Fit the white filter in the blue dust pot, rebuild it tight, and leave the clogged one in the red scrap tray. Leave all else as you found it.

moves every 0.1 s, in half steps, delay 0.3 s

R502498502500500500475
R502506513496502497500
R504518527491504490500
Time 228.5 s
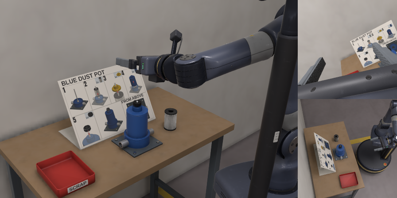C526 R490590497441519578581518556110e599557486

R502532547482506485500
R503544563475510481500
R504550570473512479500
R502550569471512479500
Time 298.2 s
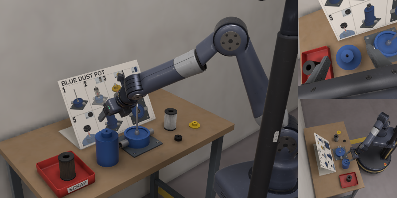C526 R468662546459575552579501562084e559571500

R579476572500520500500
R579476572500520500500
R581480573500520500500
R581486573500520498500
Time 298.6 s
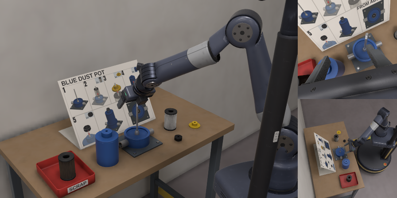C526 R485657562467575557587500549084e569566503

R581498571500520498500
R579512570500520500500
R574530567500520500500
R569550560500518500500
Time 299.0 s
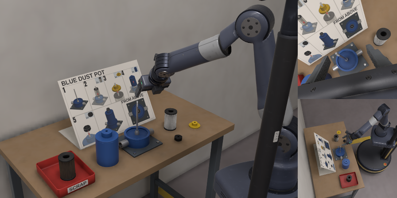C526 R503654578477576561593500536084e577563506

R560566553500516500500
R553580544500514500500
R545584536500510500500
R537582531500508500500
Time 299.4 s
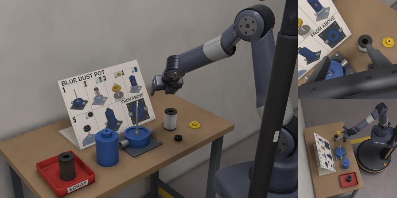C526 R518662592485576563597500523084e579564512

R529568523500506500500
R520546516500504500500
R513524508500504500500
R508510503
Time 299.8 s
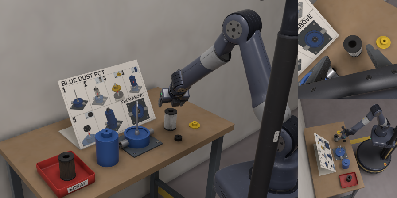C526 R527680600490576564599500515084e573570523

hold
hold
hold
hold
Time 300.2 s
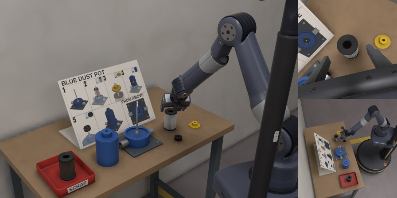C526 R529685601491576564599500513084e570574527

hold
R500498498
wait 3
R503510509
R503522519
R502534527
R499540532
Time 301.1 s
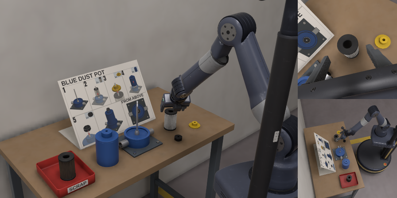C526 R529685601491576564599500513084e570574527

R501540531
R502532525
R499522518
R500516514
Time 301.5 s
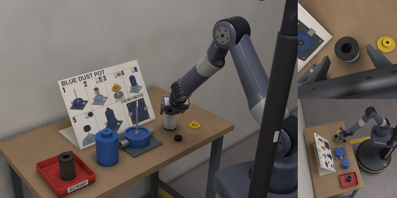C526 R529693607491577564599500513084e567579533

R501508508
hold
hold
R502498498502500500468
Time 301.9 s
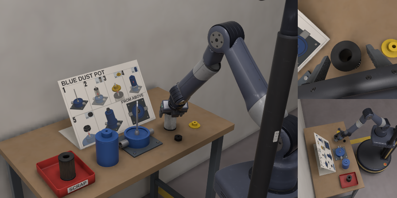C526 R528699611491577564599500513084e565584538

hold
R502498498500500500500
hold
hold
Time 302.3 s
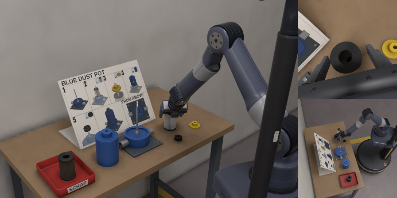C526 R528699612491576564599500513084e564584539

hold
hold
R502498498500500500492
hold
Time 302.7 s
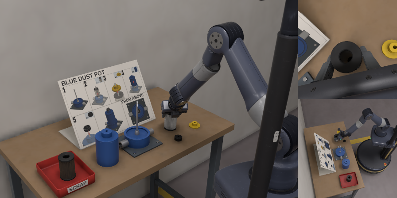C526 R528699612491576564599500513057e564584539

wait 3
R502480500
R500458498
R493434491500498500500
R483418483500494500500
R467410470500490500500
R454412460500488500500
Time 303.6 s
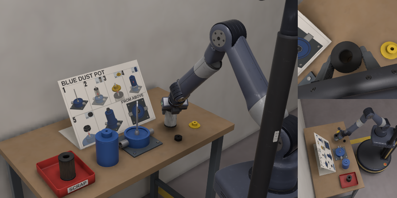C526 R528693611491576564599500513057e566582537

R449416455500488500500
R449420455500486500500
R449418453500486502500
R451418455500486502500
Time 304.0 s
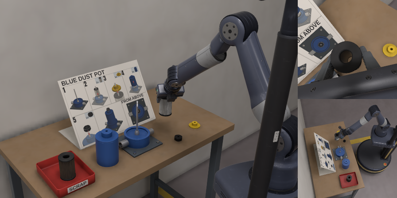C526 R520674605487576564598500521057e571572526

R451418455500486500500
R449418455500486500500
R449416455500486500500
R451422455500486500500
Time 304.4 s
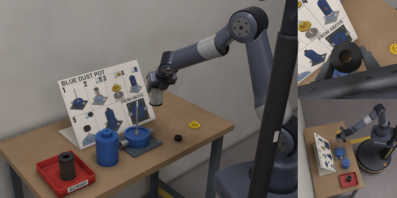C526 R508657595480576562595500531057e575566516

R452434457500488500500
R458456462500490500500
R469496470500490502500
R479530480
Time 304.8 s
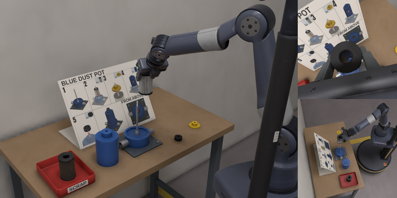C526 R497639584474576559591500541057e578563509

R491542490500496500500
R499534496
R502518498
hold
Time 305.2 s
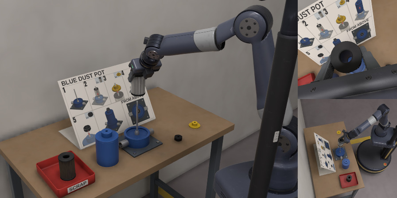C526 R490640579470576558589500546057e576564507

hold
hold
R502514500
R502534500
R502558500
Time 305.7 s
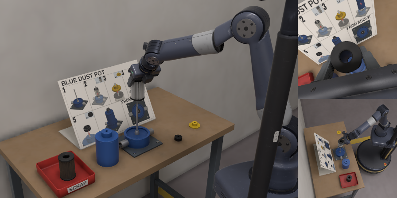C526 R490644579470576557589500546057e575565508

R504574501
R504584501
R502586500
R502586498
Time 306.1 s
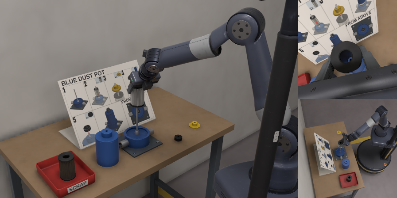C526 R490654579470576558589500546057e572566509

R502582498
R504566499
R502548498
R502534498
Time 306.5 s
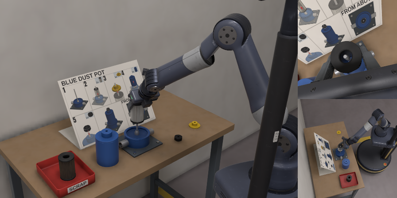C526 R490673579470576558589500546057e564572514

R502530498
R504524499
R504520499
R502510500
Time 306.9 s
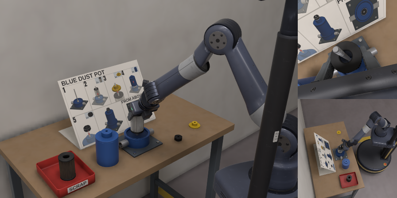C526 R490684579470576557589500546057e558577517

R502502500
hold
hold
R502498498500500500522
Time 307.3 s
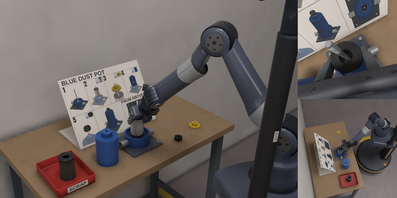C526 R490687579470576557589500546057e555579518

hold
hold
hold
hold
hold
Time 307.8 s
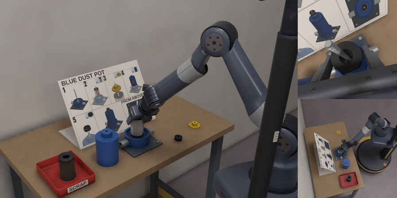C526 R490687579470576557589500546071e555579518

R505490495
R511476486
R517456472
R523438463
R530440467500502500500
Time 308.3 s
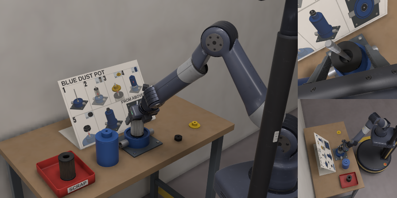C526 R490687578470576557589500546079e556578518

R540458480500504500500
R552488507500508500473
R568512532500512500500
R579530546500514500500
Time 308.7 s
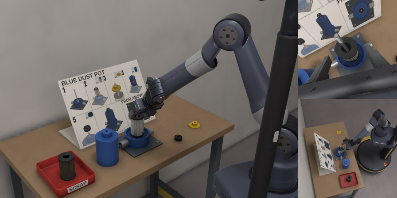C526 R494676572470576558589500546079e564570511

R587536551500516500500
R593538552500518500500
R594536555500518500500
R594536555500518500500
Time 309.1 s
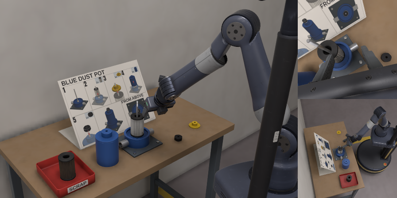C526 R508677577475576560592500539059e570568513

R593538552500516500500
R591536552500516500500
R591536552500518500500
R587534551502516500500
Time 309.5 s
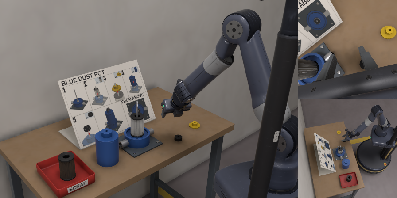C526 R528685589483576562596500526052e572570521

R583534549502516500500
R571528538500514500500
R548520526500510500500
R528510515
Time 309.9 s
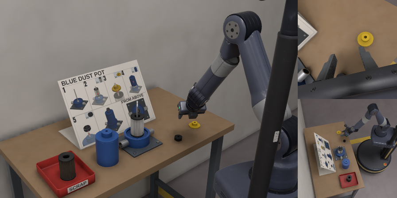C526 R547694600490576564599500515052e576574532

hold
hold
hold
hold
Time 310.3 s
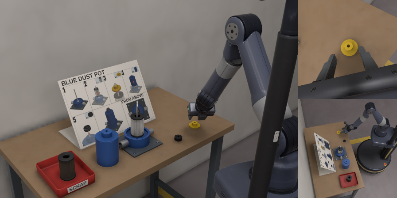C526 R558699607495576564600501507052e579577539

R501508506
R499520516
R500532526
R499536530
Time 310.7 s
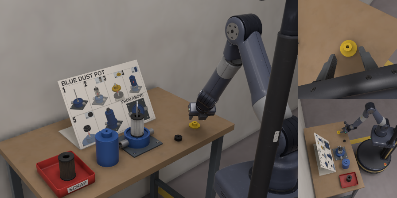C526 R558699607495576565600500507052e579577539

R499532528
R500524522
R501518516
R500514510
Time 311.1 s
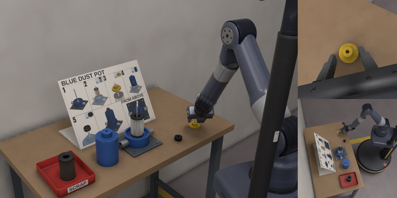C526 R558706613495576565600500507052e577582545

R501508506
hold
hold
R500498498500500500460
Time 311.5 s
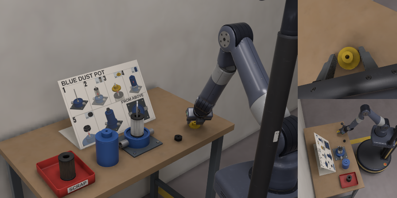C526 R558710616495576565600500507052e576587550

R500498498500500500460
R500498498500500500460
R502498498500500500462
hold
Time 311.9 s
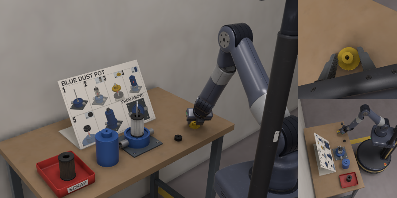C526 R558710616495576565600500507042e576587550

hold
hold
hold
R500480500
R498460498
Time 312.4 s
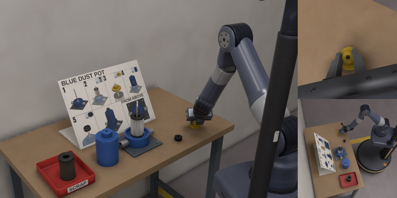C526 R558710616495576565600500507024e576587550

R489438492500498500500
R476424484500496500500
R456424472500492500500
R439432463500488500500
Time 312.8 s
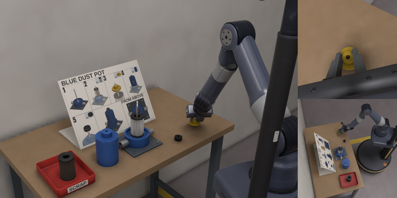C526 R557704616495576564600500507024e577584548

R430436460500488500500
R428436459500488500500
R428436459500488500500
R430438460500486500500
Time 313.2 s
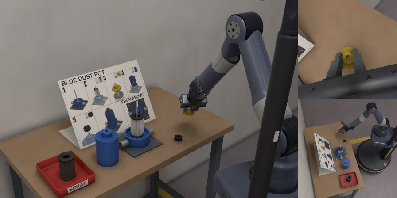C526 R546689610491576564599500514024e578574535

R428436457500486500500
R430436458500488500500
R428436459500488500500
R428438459500486502500
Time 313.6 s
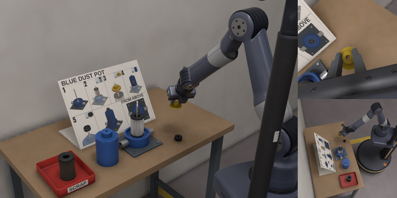C526 R530675601485576563597500523024e578568523

R428436459500486502500
R430434460500486500500
R430436458500488500500
R432440460500488502500
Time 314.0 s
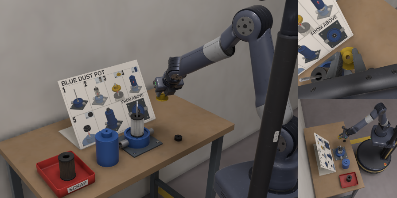C526 R514661592479576562594500533024e578565515

R435458463500488502500
R445482466500490500500
R460514475500492500500
R474538485
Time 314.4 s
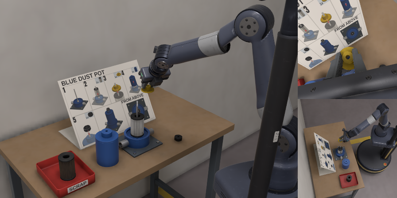C526 R498648583473576559591500541024e578564509

R489544494
R498534498500498500500
R502518498
hold
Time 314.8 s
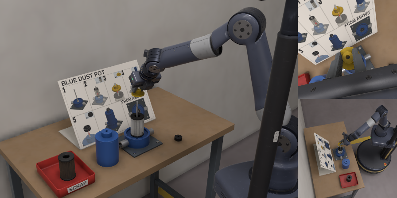C526 R490653579471576558589500545024e572566509

hold
R502508498
R502516498
R502522500
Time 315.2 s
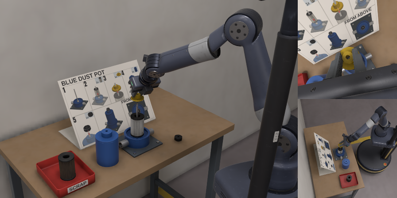C526 R490656578470576558589500546024e570567510

R504524501
R504534499
R502546498
R502556500
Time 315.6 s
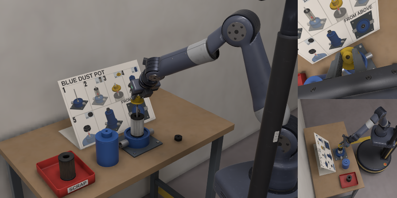C526 R490660578470576558589500546024e569568511

R502556500
R504542499
R502526498
R502512498
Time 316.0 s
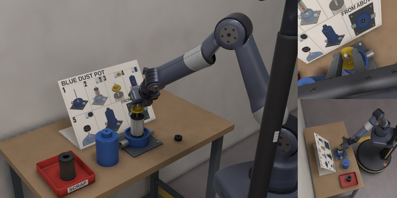C526 R490671578470576558589500546024e564571513

hold
hold
hold
hold
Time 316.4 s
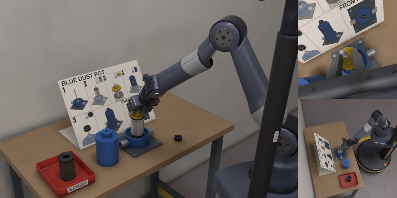C526 R490676578470576558589500546024e561573515

R502500500500500500523
hold
hold
hold
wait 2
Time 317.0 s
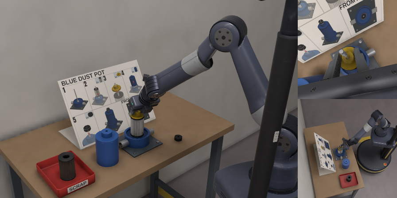C526 R490676578470576558589500546036e561574515

R504496499
R508482491
R510468477
R505454458500496500500
R494452440500492500521
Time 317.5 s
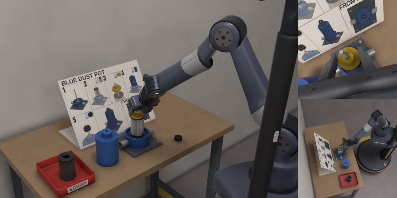C526 R490676578470576558589500546047e561573515

R474468425500488500500
R453492417500484500500
R440506415500480500500
R437512416498478500500
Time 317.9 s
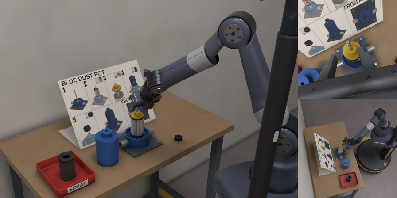C526 R490668570468576557587500549053e567568509

R439514421498480502500
R443514427500482502500
R459510444500486500500
R476506463500490500500
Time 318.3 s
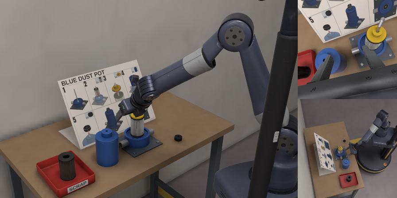C526 R478668551461576552580499561068e563569503

R491502484
R499500496
hold
hold
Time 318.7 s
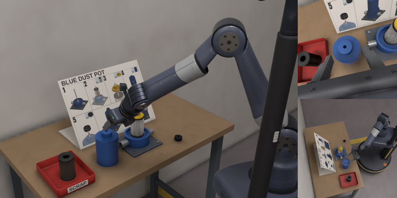C526 R468671539456576548573500568068e558572499

hold
hold
R502498502
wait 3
R497508508
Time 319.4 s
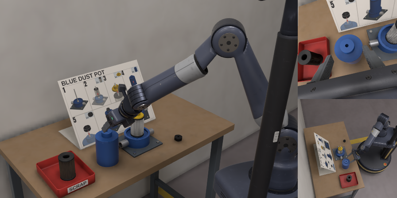C526 R468671539455576547572500569068e558572499

R492520513
R484530520
R480534523
R480532521
R485526516
